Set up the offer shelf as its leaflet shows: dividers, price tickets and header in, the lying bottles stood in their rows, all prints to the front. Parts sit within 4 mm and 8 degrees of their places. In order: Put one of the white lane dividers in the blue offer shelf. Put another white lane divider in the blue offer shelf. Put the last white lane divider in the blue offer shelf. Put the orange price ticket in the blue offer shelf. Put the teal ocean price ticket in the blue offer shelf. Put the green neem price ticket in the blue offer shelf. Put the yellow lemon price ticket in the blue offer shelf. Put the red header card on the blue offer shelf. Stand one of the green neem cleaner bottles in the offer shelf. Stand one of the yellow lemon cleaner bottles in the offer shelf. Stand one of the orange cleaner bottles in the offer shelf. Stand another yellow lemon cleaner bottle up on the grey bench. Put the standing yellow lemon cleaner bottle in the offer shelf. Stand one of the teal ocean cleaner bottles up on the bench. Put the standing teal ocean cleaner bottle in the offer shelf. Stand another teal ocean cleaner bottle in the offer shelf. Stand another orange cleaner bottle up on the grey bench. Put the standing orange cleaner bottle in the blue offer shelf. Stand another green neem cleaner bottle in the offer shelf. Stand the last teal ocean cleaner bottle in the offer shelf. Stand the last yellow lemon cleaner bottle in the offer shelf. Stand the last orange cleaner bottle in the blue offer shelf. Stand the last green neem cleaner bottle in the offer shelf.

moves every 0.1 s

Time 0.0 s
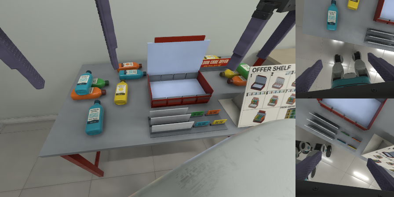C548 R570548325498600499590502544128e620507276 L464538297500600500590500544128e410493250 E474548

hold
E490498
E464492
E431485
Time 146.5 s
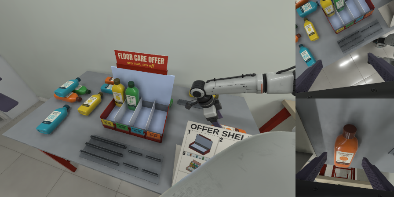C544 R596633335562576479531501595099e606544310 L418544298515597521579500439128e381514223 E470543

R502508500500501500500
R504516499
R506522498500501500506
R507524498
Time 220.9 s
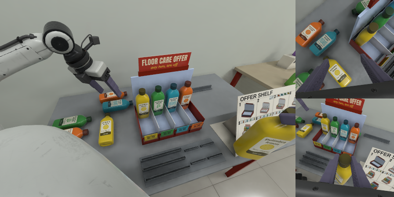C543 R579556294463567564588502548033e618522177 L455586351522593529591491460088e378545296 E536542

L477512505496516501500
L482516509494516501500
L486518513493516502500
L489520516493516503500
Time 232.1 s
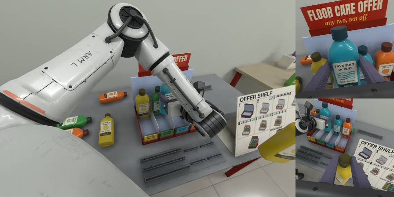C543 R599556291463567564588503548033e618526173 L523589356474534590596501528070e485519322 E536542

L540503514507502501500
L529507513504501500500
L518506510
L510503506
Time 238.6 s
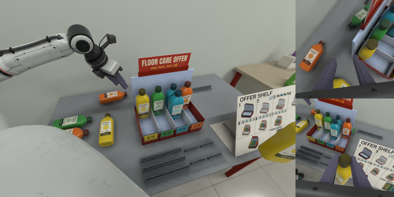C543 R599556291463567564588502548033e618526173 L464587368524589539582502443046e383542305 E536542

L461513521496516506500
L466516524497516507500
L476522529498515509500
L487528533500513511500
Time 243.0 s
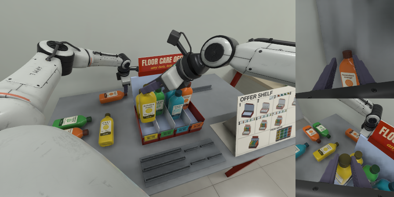C543 R495572342439568541557502582033e581522254 L457630416486593534530537412046e428539335 E536542

R495501521
R498500513
hold
R501498501
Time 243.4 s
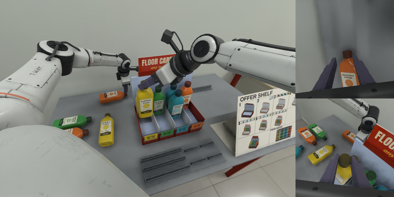C543 R493573348439568542558502582033e576525257 L457630416486593534530537412046e428539335 E536542

R501498500
hold
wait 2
R500502501500501500500
R500508503
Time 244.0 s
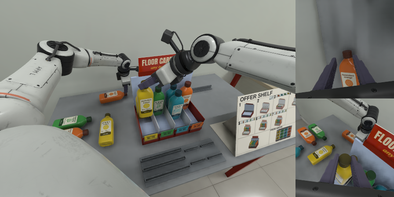C543 R493573349440568542558501581033e576525257 L457630416486593534530537412046e428539335 E536542

R500517504
R500525503
R500529502e499513503
R500528500
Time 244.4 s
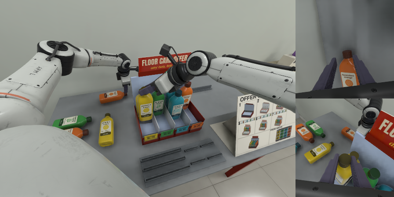C543 R492584350440568542559501581033e575531259 L457630416486593534530537412046e428539335 E536542

R500524499
R500519499
R501512500
R501506500
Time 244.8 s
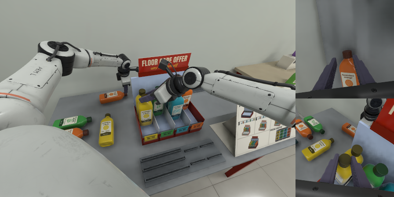C543 R492594351440568542559501581033e575536259 L457631416486593534530537412046e428539335 E536542

R500502499
hold
hold
hold
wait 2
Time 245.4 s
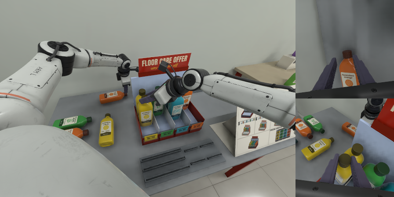C543 R492595350440568542559502581033e575537259 L457631416486593534530537412046e428539335 E536542

R501499499501500501500
R501501499
R501503499
hold
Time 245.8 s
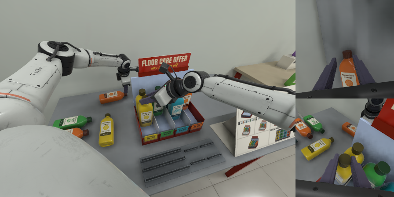C543 R493596350440567543559501581033e576538259 L457631416486593534530537412046e428539335 E536542

hold
R499500499500500500514
R499500500500500500512
hold
hold
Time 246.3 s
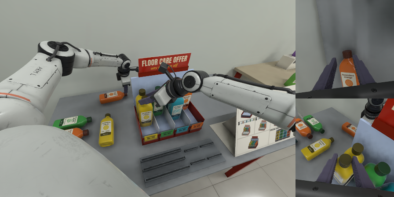C543 R492595350440567543559501581045e575538259 L457631417486593534530537412046e428539335 E536542

R501501499
hold
hold
hold
R502496498 L500502500
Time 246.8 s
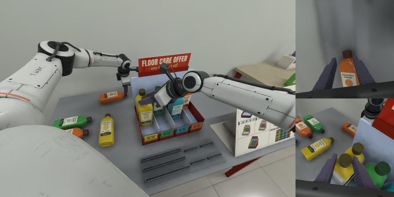C543 R492596350440567543559501581045e576538259 L457631417486593534530537412046e428539335 E536542

R506491495 L500504501
R512482492 L500508501
R518475488e519481488 L499512502500500501500
R528473485 L499514502
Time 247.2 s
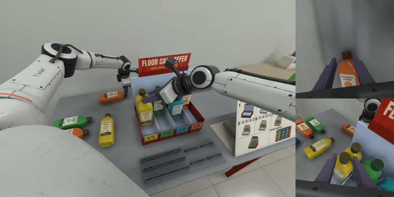C543 R497588347440567543559501581045e581532256 L456634417485593534530537412046e430541335 E536542

R537476484500501500500 L499514502500499500500
R542480483 L499513503
R544484483e531494474 L499514503
R545485483499500500500 L498514504500500500500
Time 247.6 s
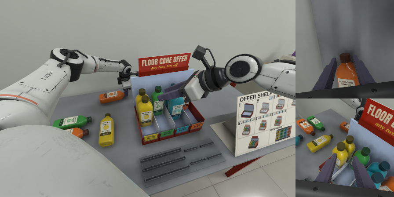C543 R515579340440567544560501580045e595528245 L456640418485593534530537412046e433546336 E536542

R545485482499501500500 L498513505
R545486482 L498511504
R545486483499501500500e522499471 L499508503
R545486483 L499505503
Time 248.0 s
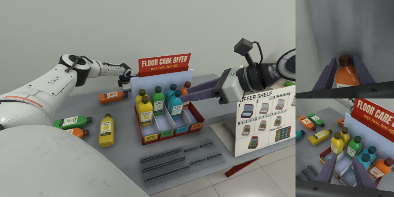C543 R535573332441567545561501579045e606528232 L455646420485593534530537412046e436550336 E536542

R544485483500501500500 L499504502
R544485483e515500472
R545485483499501500500
R545485484
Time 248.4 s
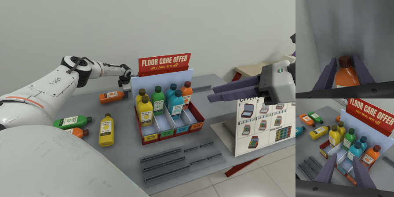C543 R555566324442567546563501578045e613527220 L455646420485593534530537412046e437551336 E536542

R544486484500501500500e509499478
R544487483
R544485483500501500500
R544485484499501500500
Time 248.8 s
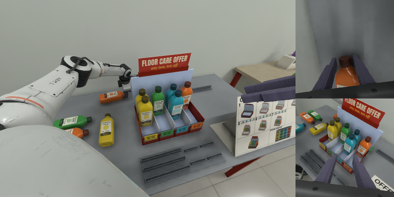C543 R574559317442567547564501577045e617528210 L455646420485593534530537412046e437551336 E536542

R544485484499501500500e503496487
R544485484
R544485484500501500500
R540487486
